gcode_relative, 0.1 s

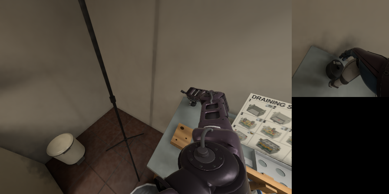R 330 -733 33, -1 -12 -99, -5 -99 12, 72, tips 13 -3 104, 20 81 105, 5 82 105, -8 34 55, -18 33 50. Base. Head -38 42. Camera 116 -56 619, 58 -46 -67, -62 -79 0

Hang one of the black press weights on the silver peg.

G91 G1 X-0.1 Y0.1 Z-2.0
